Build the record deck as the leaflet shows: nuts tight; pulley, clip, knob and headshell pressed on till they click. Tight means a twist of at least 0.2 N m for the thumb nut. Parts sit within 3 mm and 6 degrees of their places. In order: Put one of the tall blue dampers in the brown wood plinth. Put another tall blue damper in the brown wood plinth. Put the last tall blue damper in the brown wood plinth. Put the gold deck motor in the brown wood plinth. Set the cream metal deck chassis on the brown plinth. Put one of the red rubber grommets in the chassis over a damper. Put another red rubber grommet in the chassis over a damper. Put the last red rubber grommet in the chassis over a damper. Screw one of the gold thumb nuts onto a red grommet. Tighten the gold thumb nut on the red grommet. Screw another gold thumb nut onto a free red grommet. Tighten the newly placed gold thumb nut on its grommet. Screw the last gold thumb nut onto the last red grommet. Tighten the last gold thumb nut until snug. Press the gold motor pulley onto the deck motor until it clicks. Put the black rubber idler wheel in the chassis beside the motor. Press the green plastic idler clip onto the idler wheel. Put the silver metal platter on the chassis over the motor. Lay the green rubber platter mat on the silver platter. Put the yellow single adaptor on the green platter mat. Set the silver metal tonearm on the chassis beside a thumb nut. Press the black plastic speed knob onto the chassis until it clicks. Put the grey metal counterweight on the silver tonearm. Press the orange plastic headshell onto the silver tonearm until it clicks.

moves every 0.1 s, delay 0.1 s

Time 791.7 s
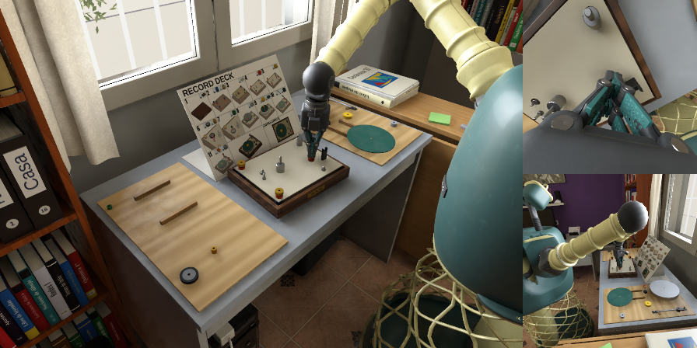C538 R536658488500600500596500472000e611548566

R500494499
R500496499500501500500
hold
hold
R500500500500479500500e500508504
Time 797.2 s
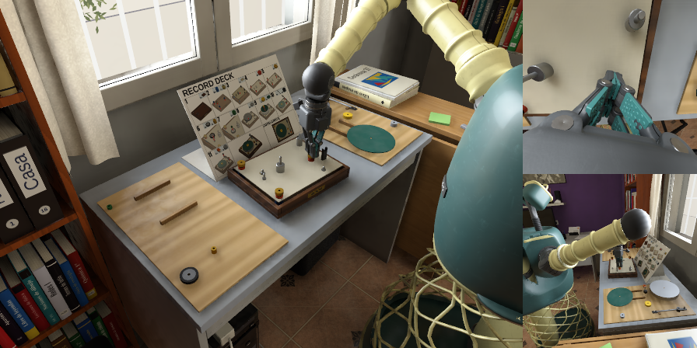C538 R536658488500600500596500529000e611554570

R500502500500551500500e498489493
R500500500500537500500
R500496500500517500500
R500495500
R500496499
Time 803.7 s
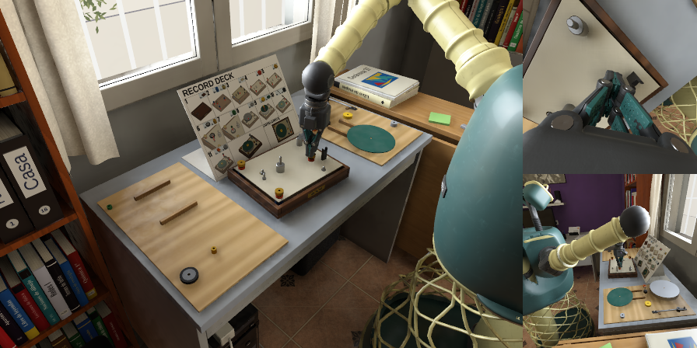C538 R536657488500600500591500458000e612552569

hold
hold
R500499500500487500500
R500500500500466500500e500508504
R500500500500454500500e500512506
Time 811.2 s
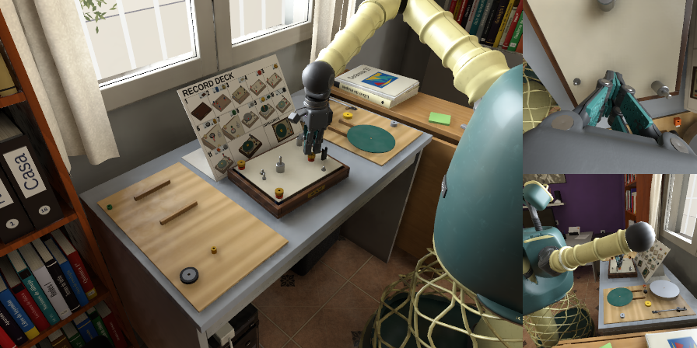C538 R536657488500600500470500595004e612566575

hold
R500501500500500500500
R500504500
R500506500e498505501
R500506499e497506501
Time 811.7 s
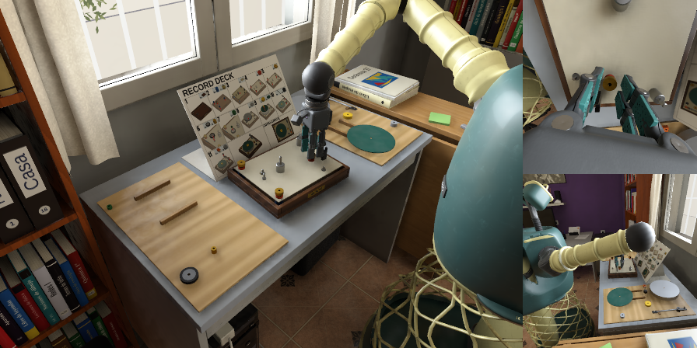C538 R536657488500600500466501594032e612566575

R500505499
R500503500
R500501500
hold
R500500499500500500468
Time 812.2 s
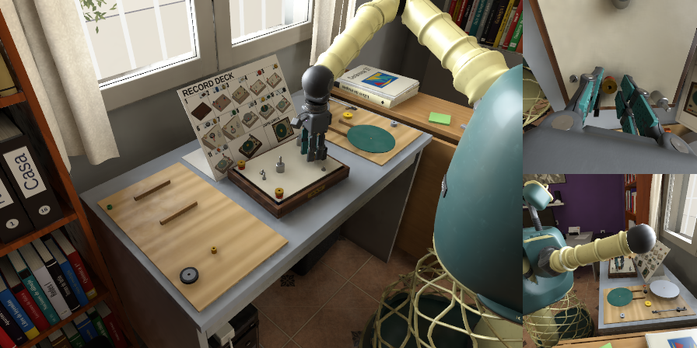C538 R536660488500600500467500594032e611568575

hold
hold
hold
hold
hold
R500499500500506500500
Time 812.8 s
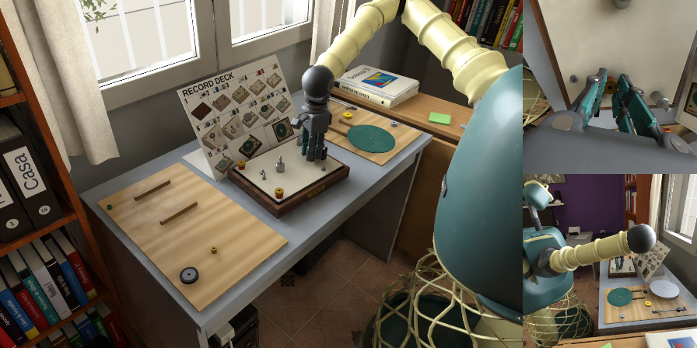C538 R536660488500600500466500594020e611568575

R500499500500512500500
R500499500500515500500
R500499500500516500500e500499499
R500499500500517500500
R500499500500517500500
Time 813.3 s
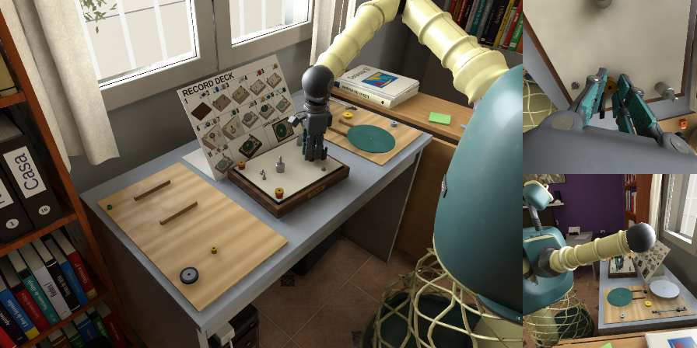C538 R536660488500600500490500599020e611567575

R500499500500517500500
R500499500501517500500e500498500
R500499500501518500500
R499498500500518500500
R499498500500515500500
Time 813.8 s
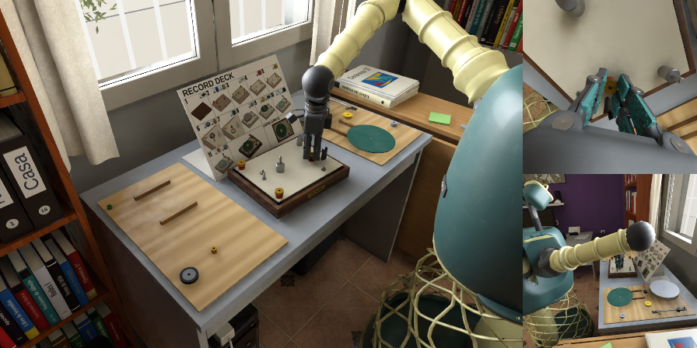C538 R536660488500600500521500598020e611566574

R499498499500512500500
R499499499500508500500
hold
hold
R499499500500501501515
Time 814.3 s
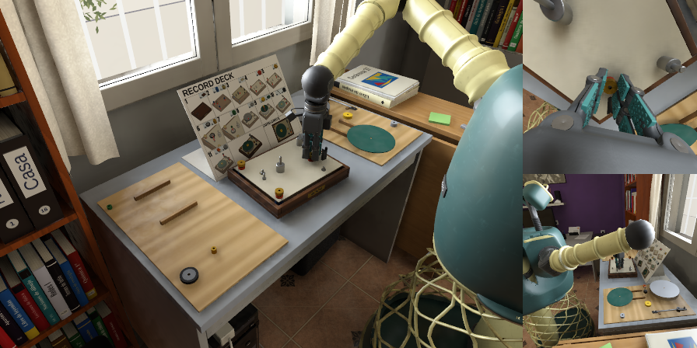C538 R536660488501600500534500594020e611564574

R499499500500501501512e501503501
R500499499e500503501
hold
R500500500500498500500
R500500500500486500500
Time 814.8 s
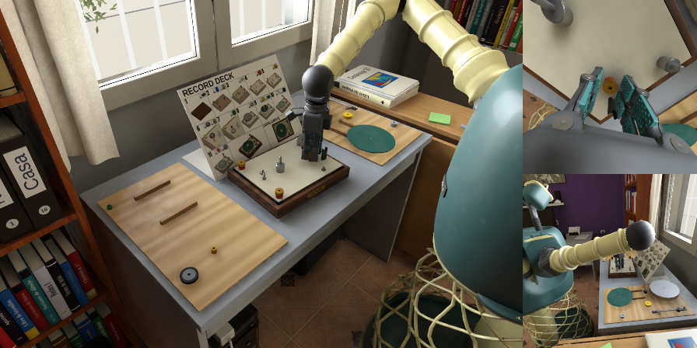C538 R536660488500600500533500594032e611565574

R500499500500473500500e500504501
R501499499500467500500
R501500499500468500500e500504501
R500500499501481500500
R499500500500494500500
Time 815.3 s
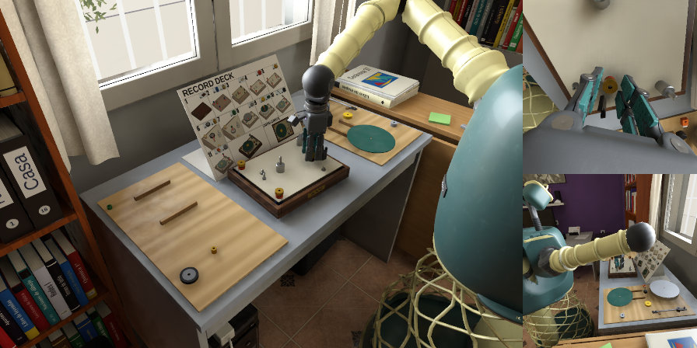C538 R536659488500600500485500599032e611567575

hold
R500500500500500500468
hold
hold
hold
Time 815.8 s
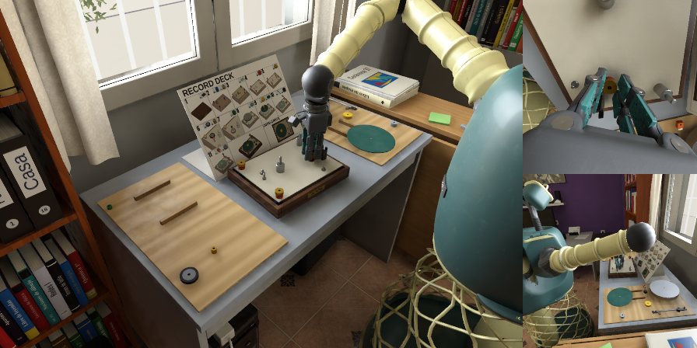C538 R536660488500600500483500599022e611567575

hold
hold
R500500500500505500500
R500500500500511500500e500500500
R500500500500515500500
R500500499500516500500
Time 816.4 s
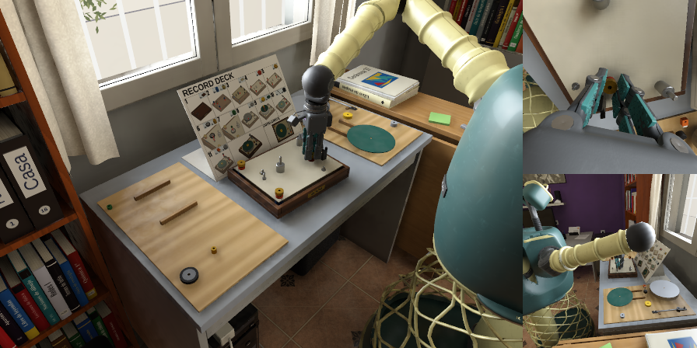C538 R536660488500600500495500600020e611566575

R500500499500517500500e499499499
R499499499500517500500
R500499499500517500500
R500499499500517500500
R500499499500518500500e500499499
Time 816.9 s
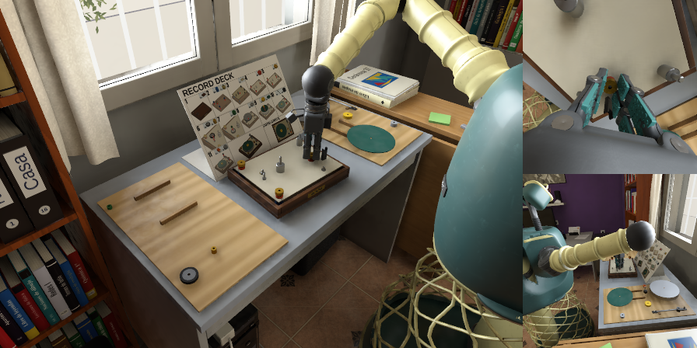C538 R536660488500600500522500597020e611565574

R500499499500518500500
R500499499500516500500
R499500499500513500500
R499500499500508500500
hold
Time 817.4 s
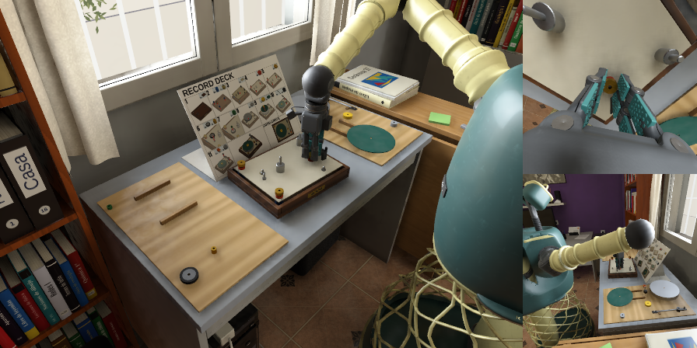C538 R536660488500600500549500587021e611563573

hold
R500500499500502500514
R500500499500502500511
hold
hold
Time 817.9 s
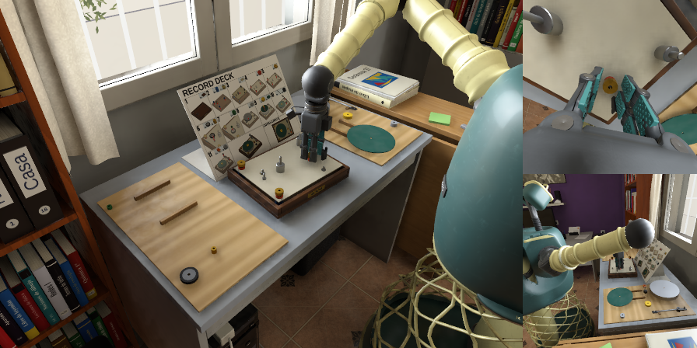C538 R536660488500600500550500587034e611563573

R500494500e504502503
R500485500
R497476496500499500500
R490470488500498500500
R481475476500497500494e478484485
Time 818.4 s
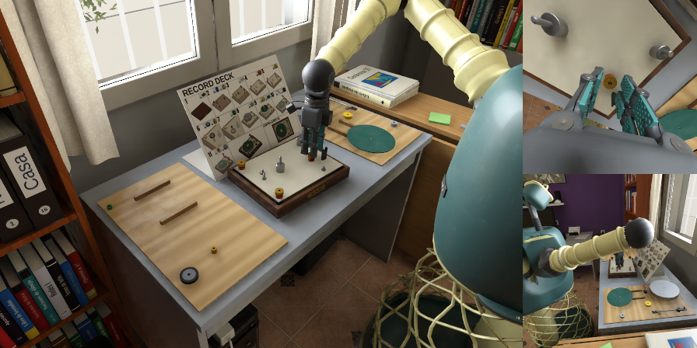C538 R535653487500600500550500586032e612561573

R472487465500495500500e460487477
R467497460500493500500e451489471
R465499459500493500500e451492468
R466502459500494500500e453496468
R466507458500494501500e453500467
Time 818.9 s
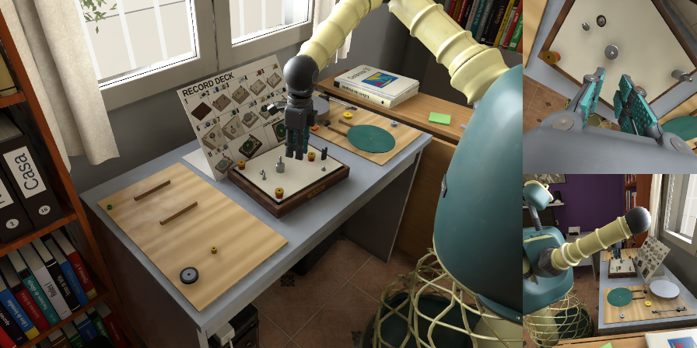C538 R520646469501600500541499591026e591554560

R467510459499493501500e456503467
R467510459499493501500e459505467
R467510459500493501500e460507466
R466510459500493501500e461508464
R466511459499494501500e463510462
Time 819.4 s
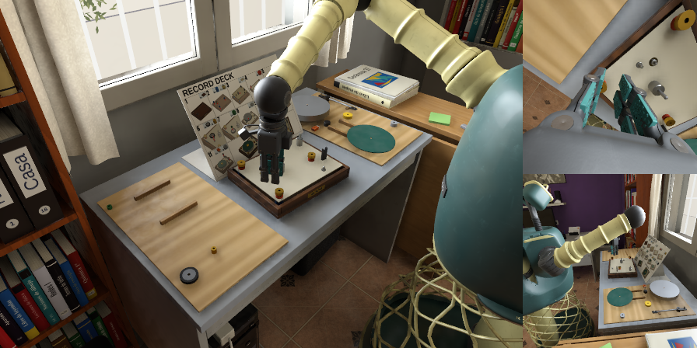C538 R502651447501600501529499596026e567556540

R467512458499494501500e465512462
R467512458500493501500e467514461
R466512458500493501500e468515459
R466511459499494501500e471516460
R466511461499494501500e473518460
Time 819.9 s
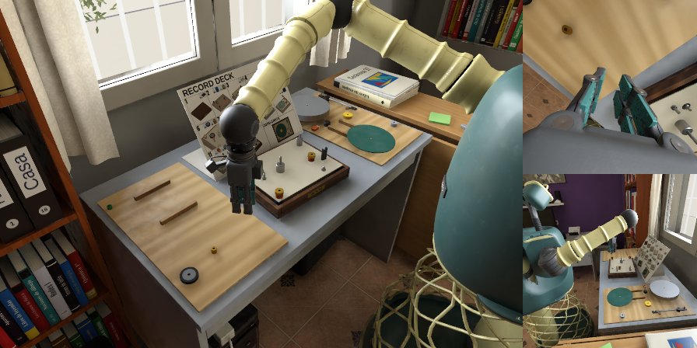C538 R481658421501600500516500599026e544564513

R467513464500494501500e476518461
R470514467500494501500e479517462
R478515475500495501500e485517473
R489515488
R496512498
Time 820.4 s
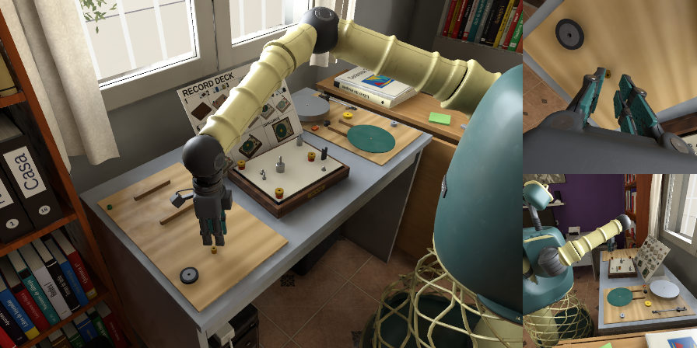C538 R467664404501600500507499600026e535572497

R499506500
R500503500
hold
hold
hold
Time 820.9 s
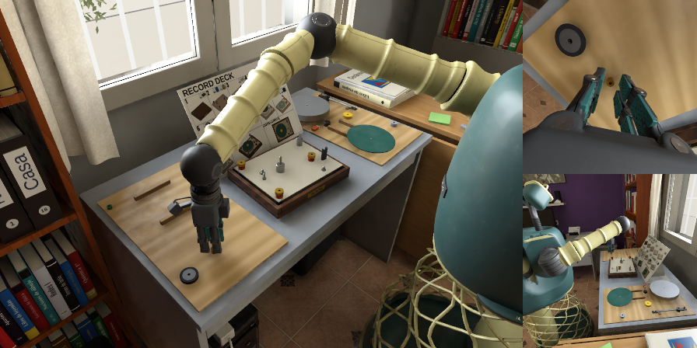C538 R466668404500600500506500600026e534574496

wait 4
R500500501
hold
hold
hold
R501506500
R502512501
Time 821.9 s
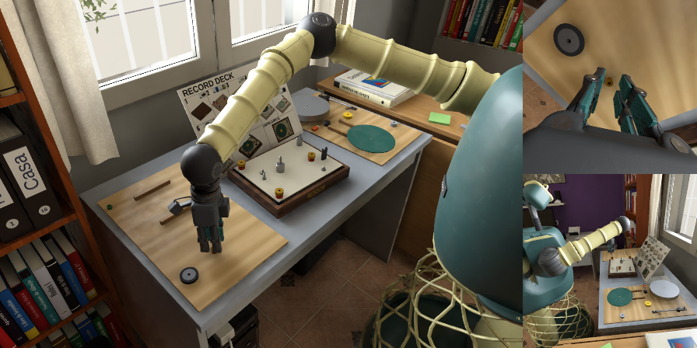C538 R466668404500600500506500600026e534574496

R501512501
R500508500
R501504500
R501502500
R500500500
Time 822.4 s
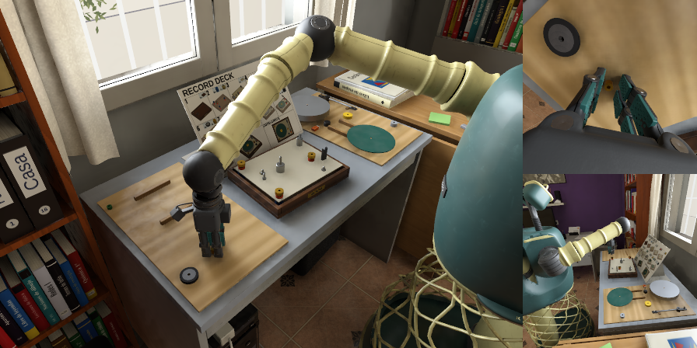C538 R467673404500600500506500600026e533576496

R500500500500500500474
hold
hold
hold
R500499499
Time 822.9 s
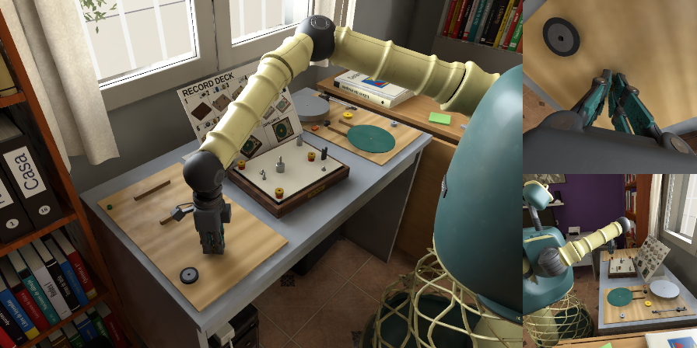C538 R467673405500600500506500600007e533576496

R500494499e501499502
R501488499e501498502
R501483499
R500480499
R500483500
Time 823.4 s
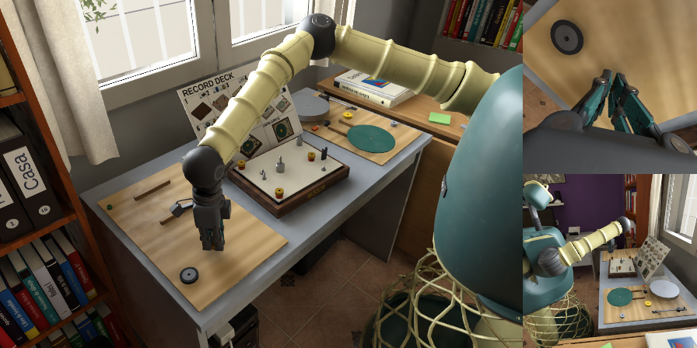C538 R467667404500600500506500600007e534573497

R500489501
R500495501
hold
hold
R504498508e503501510
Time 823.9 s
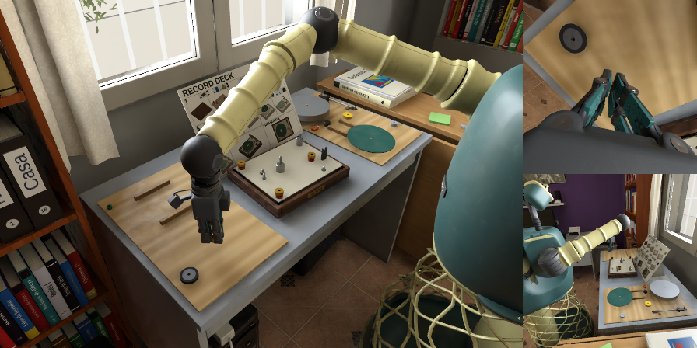C538 R467663404500600500506500600007e535571497

R509497519
R516494533
R521492542e521489541
R523491547e524493546
R523493550e527493546
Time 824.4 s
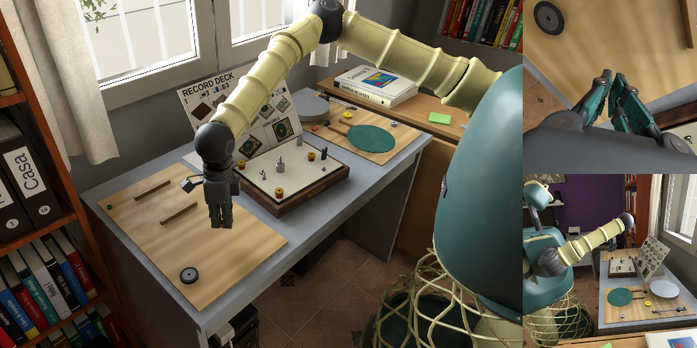C538 R474660420499600500506500600006e544567516

R523492550e529492544
R523490549e530492541
R522491548e531493539
R521492548e533496539
R521492548e534497537
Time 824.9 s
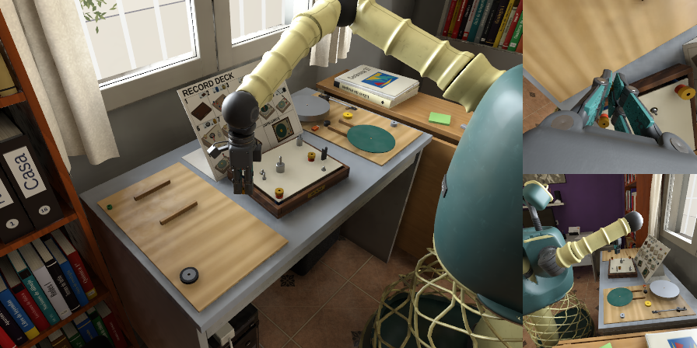C538 R487656447499600500506500600006e562563539

R521493548e535498535
R520496544e534500532
R517500538e529503527
R510508523
R504513508
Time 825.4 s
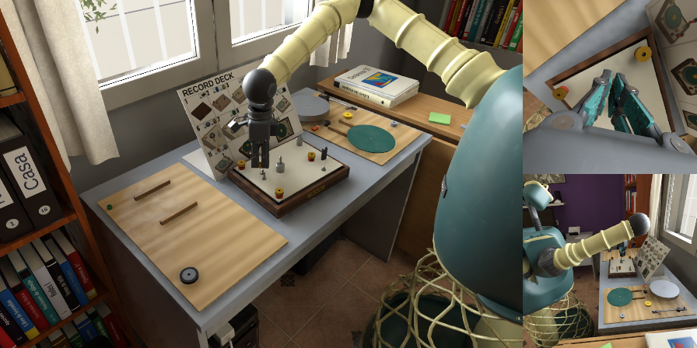C538 R497653469500600500506500600006e576563554

R500510501
R500504500
hold
hold
hold
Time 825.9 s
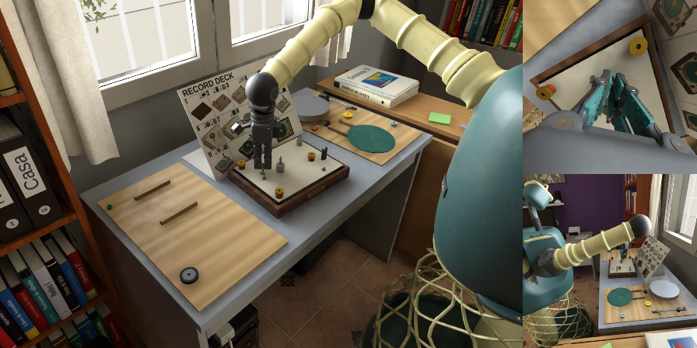C538 R498658472500600500506500600006e577565555

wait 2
R500501499
R499502498
R499503499
R500504500
R500505500
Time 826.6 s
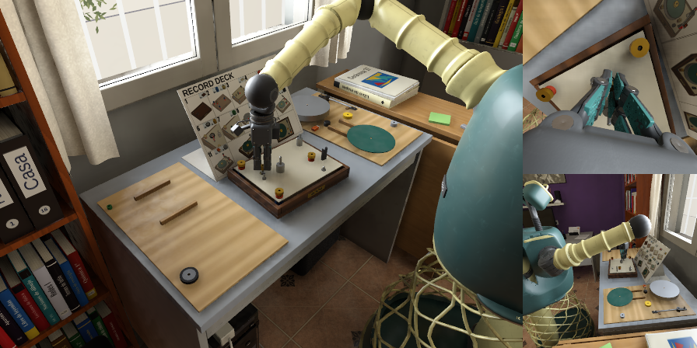C538 R497659471500600500506500600006e576565554

R500506500
hold
hold
hold
hold
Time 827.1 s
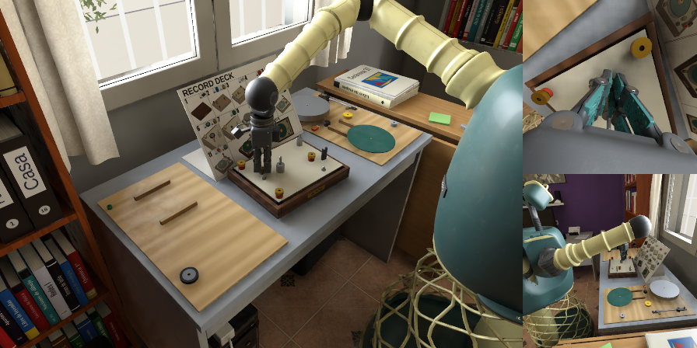C538 R497661471500600500506500600006e576566554

R500503500
R500505500
R500505500e499506502
R499506500
R499507500
hold
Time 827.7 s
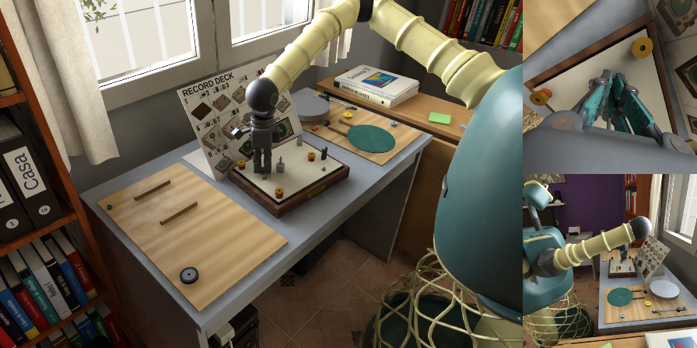C538 R498661471500600500506500600006e576567555

hold
R500507500500500500514
R500507500500500500511
hold
hold
R500495499
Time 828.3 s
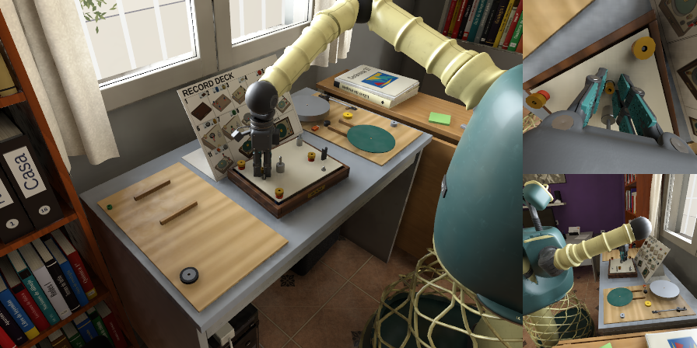C538 R497663472500600500506500600021e575567555

R500486499
R496480493500498500500
R490479481500493500500e489493488
R483487468500489500538e478498480
R480499458500486500500e468502471
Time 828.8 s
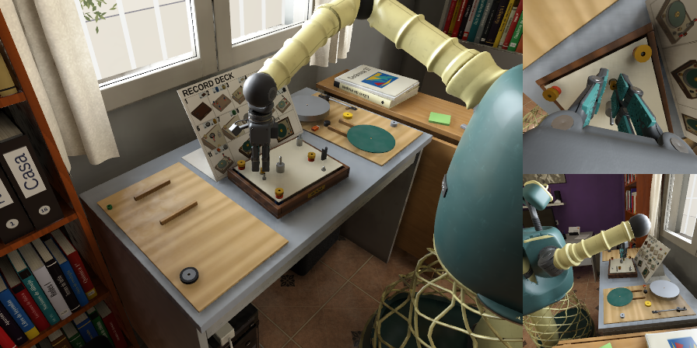C538 R495656468500600500501500600018e574564552

R478505455500485500500e465505467
R477506455500484500500e465507465
R477506456500484500500e467509465
R477507455500484501500e469510464
R477507455500484501500e471511464
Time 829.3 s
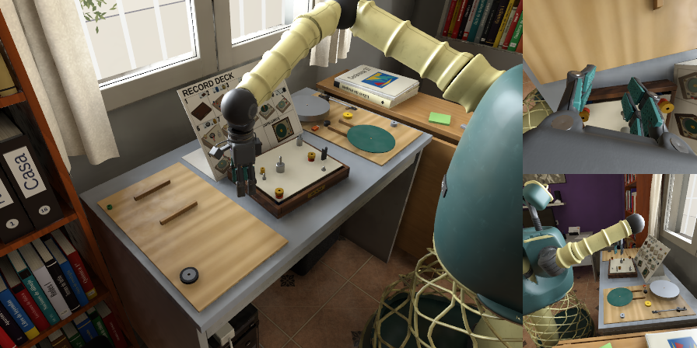C538 R482657441501600500470500595056e552568530

R477506454499484501500e472511462
R476507453499484501500e473512460
R476507453500484501500e474513458
R477507454500484501500e476515458
R477506456500484501500e479514458
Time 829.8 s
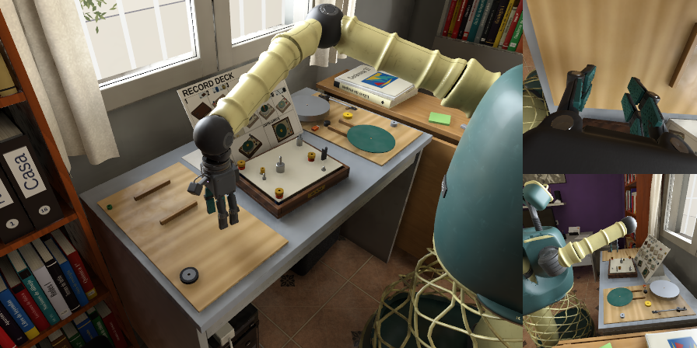C538 R470661418501600500445500583056e540574511

R477507457500484501500e481514457
R477506455499484501500e483515457
R478508456499485501500e485516457
R480510460500487501500e487516457
R486512471500490501500e491514468
